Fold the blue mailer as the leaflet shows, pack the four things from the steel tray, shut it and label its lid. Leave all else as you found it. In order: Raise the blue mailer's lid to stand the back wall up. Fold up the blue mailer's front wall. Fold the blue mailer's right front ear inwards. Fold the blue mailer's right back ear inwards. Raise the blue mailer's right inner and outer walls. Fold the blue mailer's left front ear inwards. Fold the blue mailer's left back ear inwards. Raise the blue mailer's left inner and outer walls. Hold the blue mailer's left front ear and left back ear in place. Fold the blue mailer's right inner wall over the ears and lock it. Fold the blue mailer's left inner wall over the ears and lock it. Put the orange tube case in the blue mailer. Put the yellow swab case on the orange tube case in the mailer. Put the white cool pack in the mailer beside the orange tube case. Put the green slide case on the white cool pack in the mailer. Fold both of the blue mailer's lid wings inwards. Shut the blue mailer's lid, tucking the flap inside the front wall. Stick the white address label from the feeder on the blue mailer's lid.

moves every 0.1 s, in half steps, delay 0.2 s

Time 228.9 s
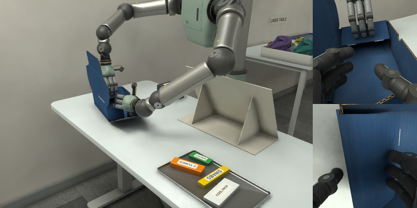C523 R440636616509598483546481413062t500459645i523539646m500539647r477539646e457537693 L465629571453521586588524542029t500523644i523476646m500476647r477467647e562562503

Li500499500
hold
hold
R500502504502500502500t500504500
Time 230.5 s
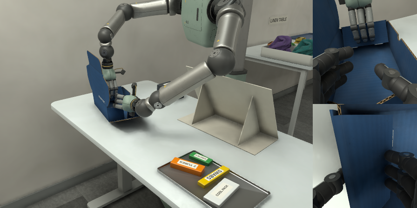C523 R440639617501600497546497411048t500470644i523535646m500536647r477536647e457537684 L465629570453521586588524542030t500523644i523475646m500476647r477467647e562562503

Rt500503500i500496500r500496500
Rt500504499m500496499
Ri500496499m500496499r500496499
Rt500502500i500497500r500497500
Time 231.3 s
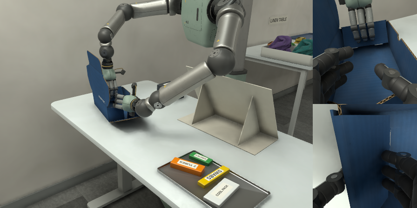C523 R440639617501600497546497411042t500472644i523532646m500532646r477532647e457537684 L465629570453521586588524542030t500523644i523475646m500476647r477467647e562562503

R500508504506498504500t500506499i500495499m500496500r500496499
R500508504506500502500t500506499i500495499m500496500r500495499
R498510506506500502500t500506499i500494499m500495500r500495499
R498510506506500504500t500507498i500495499m500495499r500495499
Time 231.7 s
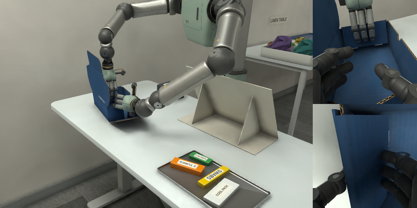C523 R439640618499600500546500411038t500475644i523530647m500530646r477531647e457536682 L465629570453521586588524542030t500523644i523475646m500476647r477467647e562562503

R500508504t500507498i500494499m500495499r500495499
Rt500507498i500494499m500495499r500495499
Rt500507499m500495500r500495500
Rt500508498i500495500r500495500
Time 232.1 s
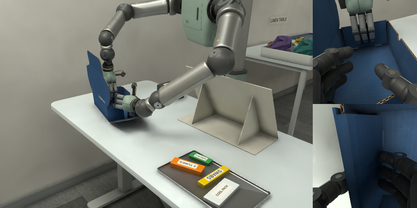C523 R439641619498600504546504411029t500479643i523526646m500526646r477526646e458537679 L465629570453521586588524542030t500523644i523475646m500476647r477467647e562562503

Rt500509498i500495500m500495500r500495500
Rt500509497i500495499m500495499
R500500500t500510497i500495499r500496499
R500502502t500512496i500493498m500494498r500494498
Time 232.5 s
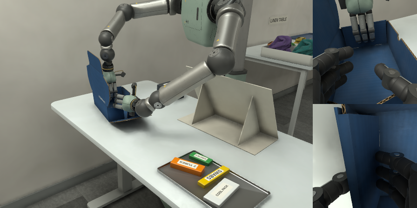C523 R439642619498600504546505411023t500482643i523522646m500523646r477522646e458537679 L465629570453521586588524542030t500523644i523475646m500476647r477467647e562562503

R500504502500500500500t500512496m500494499r500494499
R502504502502498502500t500512496i500493499m500494499r500493499
R502506504t500512496m500493499
R500508504t500513495i500492498m500492498r500492498
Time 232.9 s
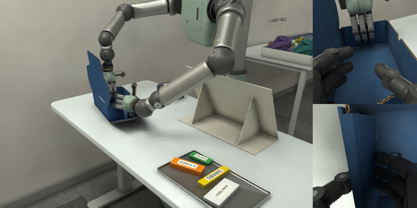C523 R438642620498600504546505411017t500485642i523520645m500520646r477520645e458537679 L465629570453521586588524542030t500523644i523475646m500476647r477466647e562562503

Rt500514495i500491498m500492498r500492498
Rt500515494i500490497m500491497r500491497
hold
Rt500516493i500490497m500491497r500491497
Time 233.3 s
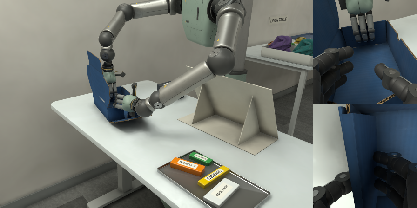C523 R438642620497600505547506412016t500486642i523519646m500519646r477519646e458537679 L465629570453521586588524542030t500523644i523475646m500476647r477466647e562562503

hold
R502506502t500516493i500491498m500492498r500492498
hold
hold
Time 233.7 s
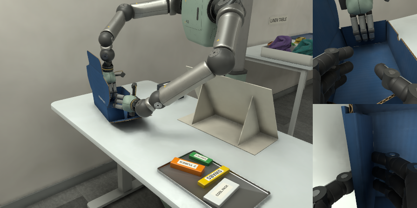C523 R438642620497600505547506412011t500488642i523516645m500516645r477516645e458537679 L465629570453521586588524542030t500523644i523475646m500476647r477466647e562562503

Rt500509497m500495499 Li500501500
Rt500507498i500495499m500496500
Rt500512495i500493498m500494499r500493498
R502500500t500513494i500492498m500493498
Rt500515493i500491497m500492497r500492498
R502496500
hold
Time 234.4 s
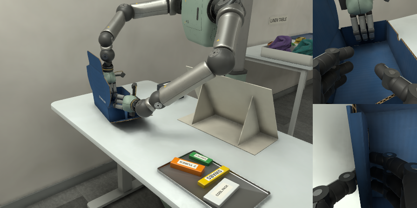C523 R438642620497600505547506412005t500491641i523513645m500514645r477514645e458537679 L465629570453521586588524542030t500523644i523476646m500476647r477466647e562562503

Rt500515493i500490497m500492497r500491497 Li500499500
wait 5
Li500501500
hold
hold
hold
hold
R502500502504500502500
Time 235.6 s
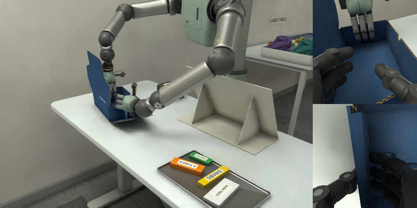C523 R438642620497600505547506412005t500491642i523513646m500513645r477513645e458537679 L465629570453521586588524542030t500523644i523476646m500476647r477466647e562562503

R502500502506500504500 Li500499500
R502502500508500504500
R502502500508500506500
R502504502508500506500t500516492i500489496m500492498r500491497
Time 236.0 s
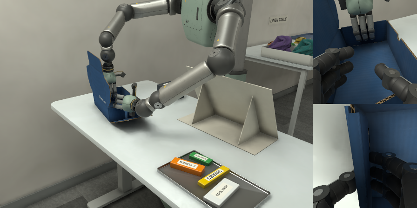C523 R438642620496600508547509412005t500491642i523513646m500513645r477513645e458537678 L465629570453521586588524542030t500523644i523476646m500476647r477466647e562562503

R502504502508500504500
hold
Li500501500
hold
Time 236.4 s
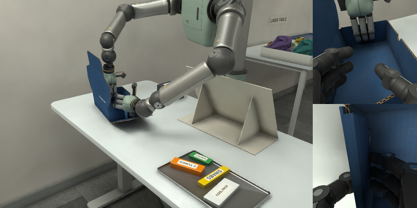C523 R438642620493599513546515413005t500490643i523513645m500513645r477513645e459537673 L465629570453521586588524542030t500523644i523475646m500476647r477466647e562562503

R502504504502500502500
hold
hold
hold
R502510504 Li500499500
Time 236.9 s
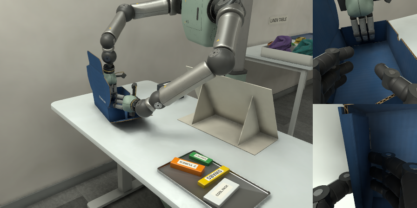C523 R438642620492599514546516413005t500490643i523512645m500513645r477513645e459537672 L465629570453521586588524542030t500523644i523476646m500476647r477466647e562562503

R502514504
R502516504
R502518504
R502520504t500518491i500491497m500491497
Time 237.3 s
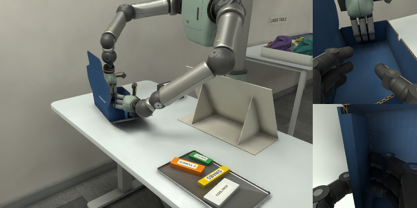C523 R438642620492599514546516413005t500490643i523512645m500512645r477512645e459537672 L465629570453521586588524542030t500523644i523476646m500476647r477466647e562562504

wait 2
R502520504
Li500501500
hold
R502520506
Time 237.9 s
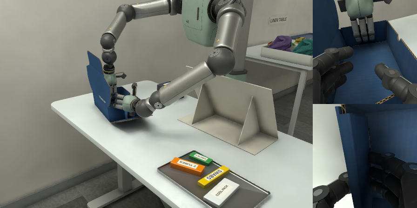C523 R438643620492599514546516413004t500490643i523512645m500512645r477512645e459537672 L465629570453521586588524542030t500523644i523475646m500476647r477466647e562562504

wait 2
Lt500494498i500509499m500510499r500503499
L502508502502500498500t500486496i500514498m500514498r500508499
L502508502502500496500t500478491i500517496m500517496r500512498
L500508502502500496500t500481492m500513496r500512498
L502508502504500496500t500487495m500507498
